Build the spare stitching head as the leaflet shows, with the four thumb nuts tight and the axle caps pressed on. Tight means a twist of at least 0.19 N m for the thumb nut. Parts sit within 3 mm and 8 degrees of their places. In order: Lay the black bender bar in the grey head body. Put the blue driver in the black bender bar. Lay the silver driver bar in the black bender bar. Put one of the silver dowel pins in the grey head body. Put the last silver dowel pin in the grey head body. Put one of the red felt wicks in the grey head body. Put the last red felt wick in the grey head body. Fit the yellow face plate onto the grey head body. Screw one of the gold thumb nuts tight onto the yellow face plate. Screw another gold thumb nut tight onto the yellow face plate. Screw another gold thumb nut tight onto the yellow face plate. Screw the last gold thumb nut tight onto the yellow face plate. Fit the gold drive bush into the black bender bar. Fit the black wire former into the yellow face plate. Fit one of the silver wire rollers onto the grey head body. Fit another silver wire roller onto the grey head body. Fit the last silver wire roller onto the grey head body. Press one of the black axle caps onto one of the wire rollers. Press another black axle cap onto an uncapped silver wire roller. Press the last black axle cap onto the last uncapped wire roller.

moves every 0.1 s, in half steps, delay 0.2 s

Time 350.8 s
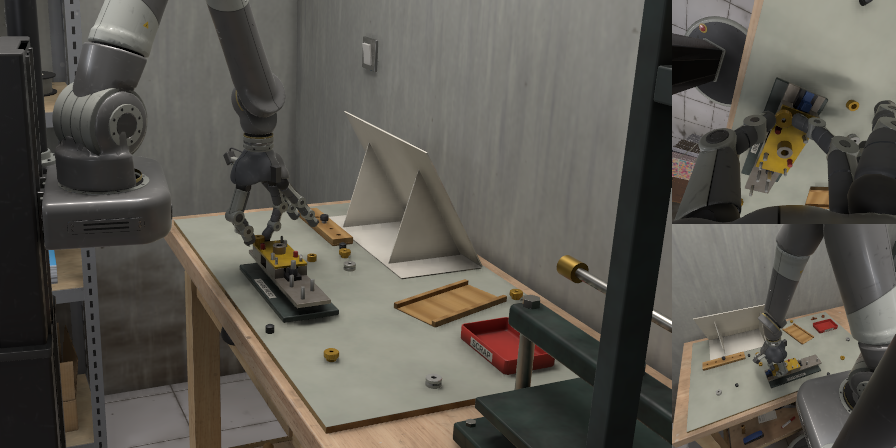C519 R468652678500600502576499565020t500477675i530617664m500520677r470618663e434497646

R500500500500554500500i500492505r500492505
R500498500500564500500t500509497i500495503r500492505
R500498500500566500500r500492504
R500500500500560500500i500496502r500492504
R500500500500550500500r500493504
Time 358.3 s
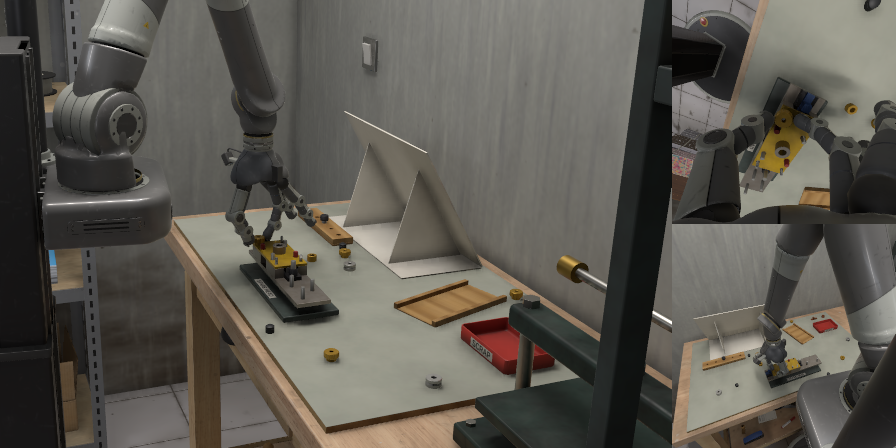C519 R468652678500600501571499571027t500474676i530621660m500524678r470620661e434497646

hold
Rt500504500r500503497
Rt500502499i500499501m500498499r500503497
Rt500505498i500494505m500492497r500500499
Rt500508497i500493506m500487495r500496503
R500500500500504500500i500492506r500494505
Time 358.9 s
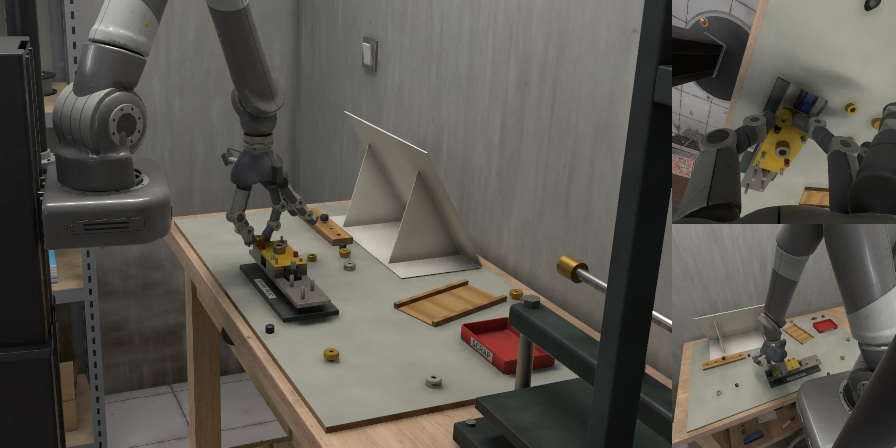C519 R468652678500600501571499570021t500476676i530624658m500521678r470621661e434497646

R500498500500514500500t500509497i500492506m500487496r500494504
R498498499500528500500i500492506m500488496r500496503
R498500499500544500500i500492505r500497502
R500500500500558500500i500492505r500495503
R500498500500566500500i500492505r500497502
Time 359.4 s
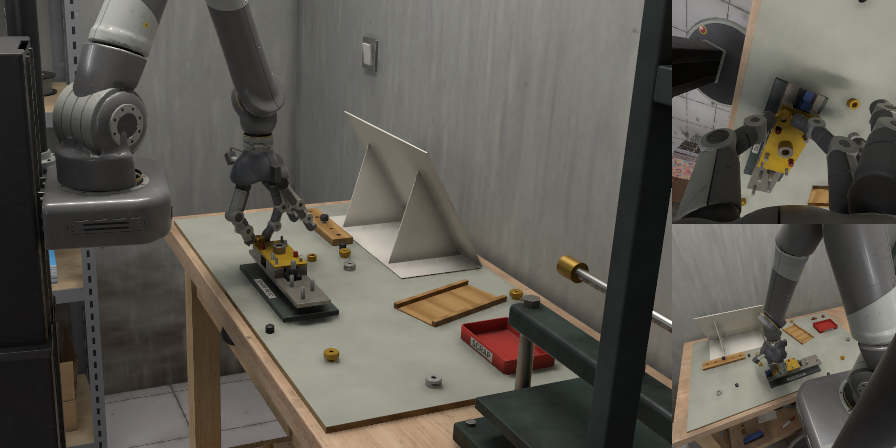C519 R468652678500600501579499562019t500477675i530613666m500520677r470611668e433497646

R500498500502570501500i500492505r500496502
R500500500502564501500i500492504r500496502
R500500500500554500500
R500498500500540500500i500496502r500496502
R500500500500524500500i500496501r500495502
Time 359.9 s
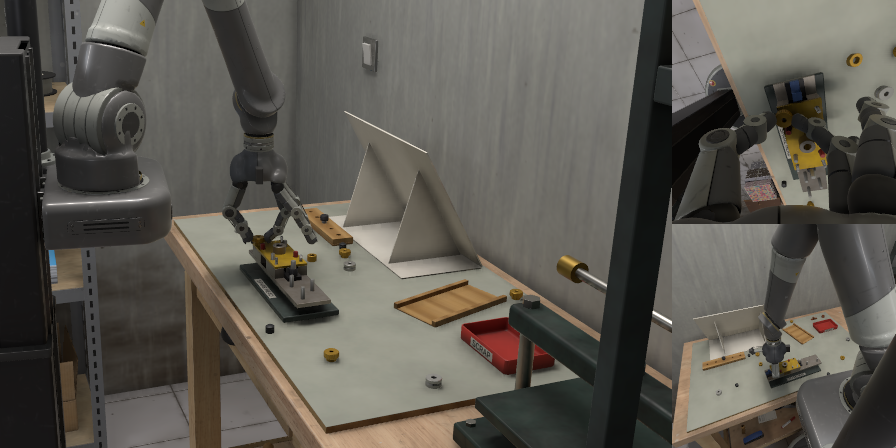C519 R467653677500600502600500499019t500478675i530599675m500520677r470604672e429497650

R500500500500510500500
Rr500496502
Rr500496502
hold
Rt500505499m500492498r500499500
Rt500501500m500499500r500502499
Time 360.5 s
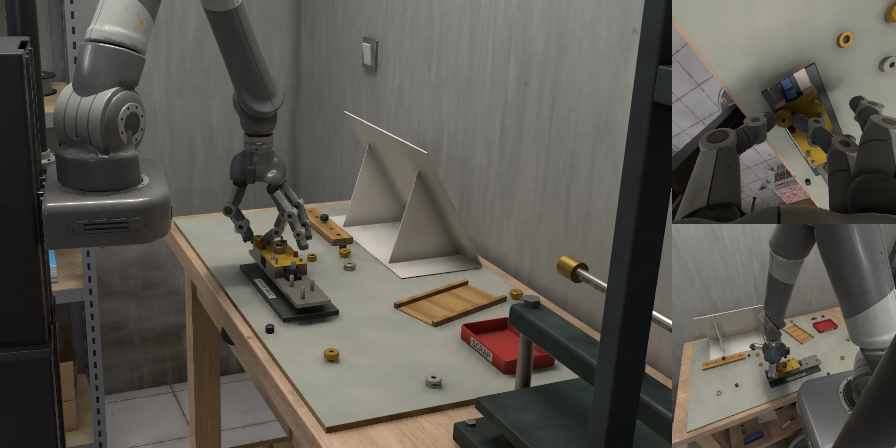C519 R466652677500600502599500483020t500477676i530594676m500521678r470596676e428497651

Rt500499500m500501500
Rt500498500m500502500
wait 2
R500500500500496500500i500504498r500504498
R498500499500486500500t500499500i500506498r500505497
R500500497500472500500i500509496r500508495
R501500498500456500500i500507497
R500500500500444500500
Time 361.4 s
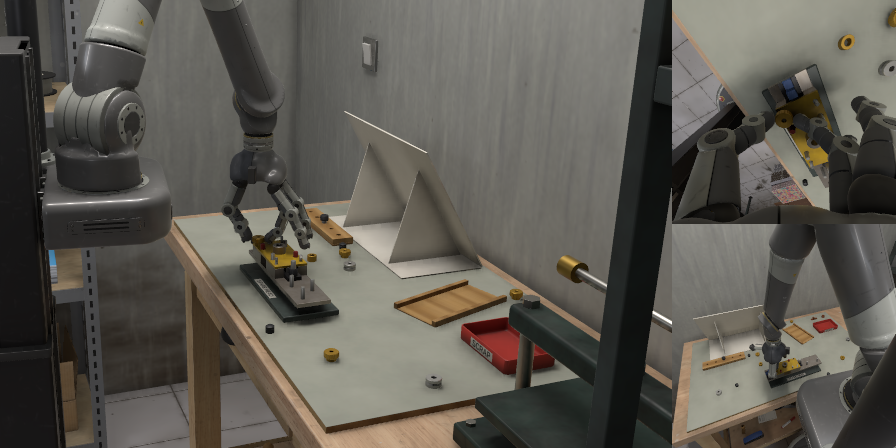C519 R466653677500600502600500491024t500475676i530599674m500523678r470601673e429497650

R500498500500432500500i500506496m500501500r500506497
R500498500500430500500i500507496r500507496
R500500500501436498500i500507496
R500500500501446498500t500499500i500510493r500508494
R500500500500462500500i500511492m500501500r500510493
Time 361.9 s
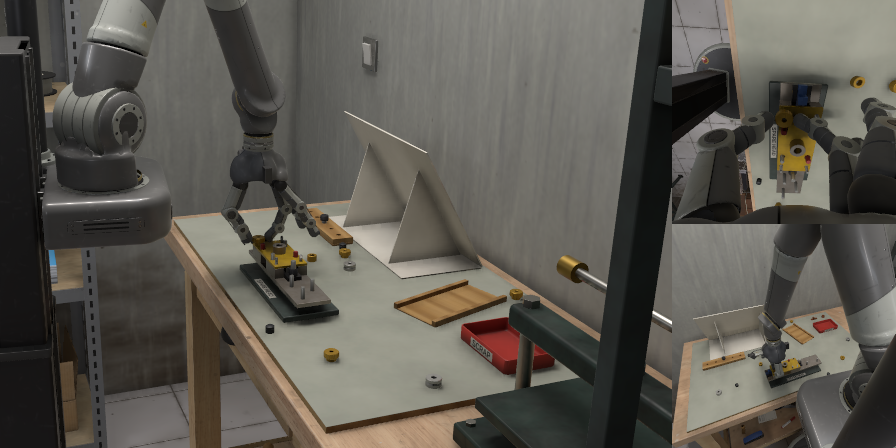C519 R467652678500600502590500544026t500474676i530608669m500523678r470610668e432497647

R500500500500476500500i500510492r500510493
Ri500507494r500506495
R500500500500498500500
Ri500503498r500503497
Rr500504496
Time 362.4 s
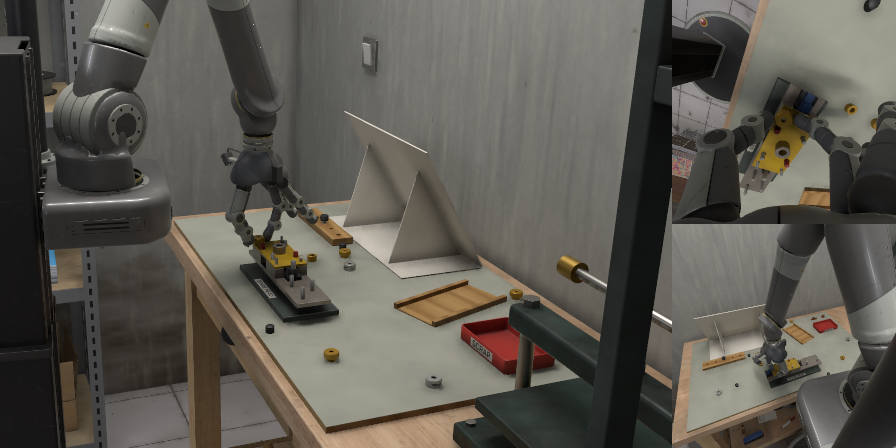C519 R468652678500600502571499571027t500474676i530622659m500524678r470622659e434497645

Rt500505500m500496500r500504497
hold
Rt500501500m500499500
Rt500503499i500499501m500496499r500499500
Rt500506497i500495504m500490496r500494505
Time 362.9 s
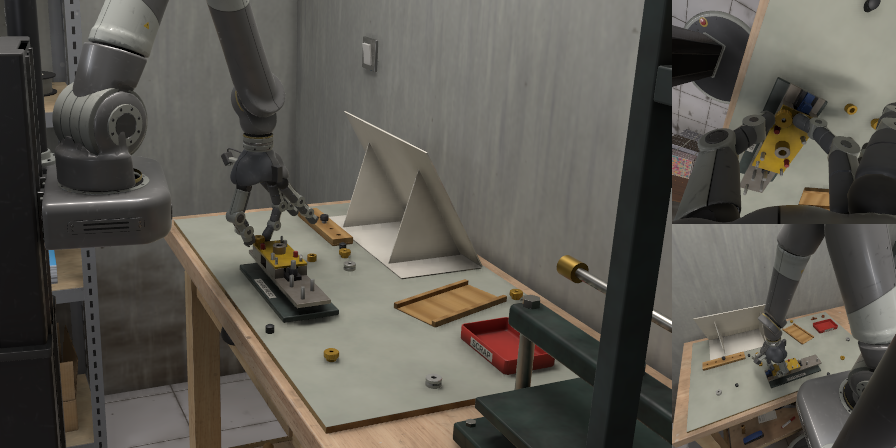C519 R468653678500600502571499571022t500476676i530625657m500522678r470624658e434497645

Rt500509497i500491507m500486495r500492506
R500498500500504500500r500492506
R500498500500514500500t500509497i500492506m500487496r500492506
R501498498500528500500i500492505r500492505
R501498498500544500500i500492505r500492505
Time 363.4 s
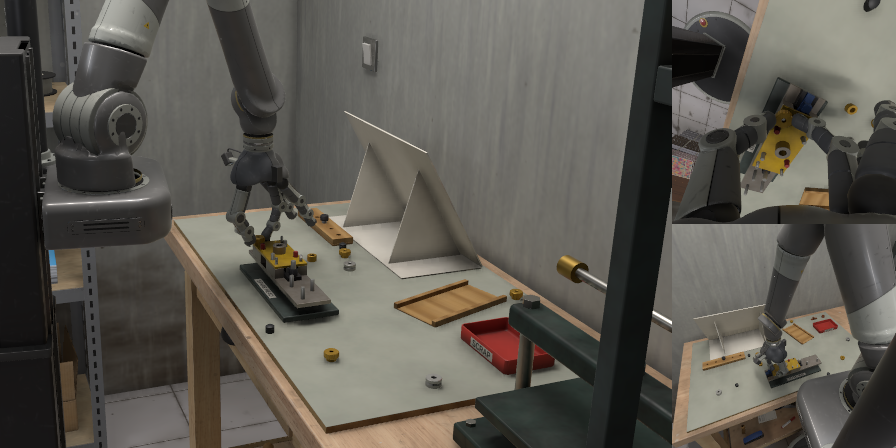C519 R468653678500600502572499570020t500477675i530617663m500520677r470616663e434497645

R500498500500558500500i500492505r500492505
R500500500499568502500i500492505r500492504e478502518
R500500500499570502500i500492505r500492504e478502518
R500498500500564500500i500491504r500493504e483500512
R500498497500552500500
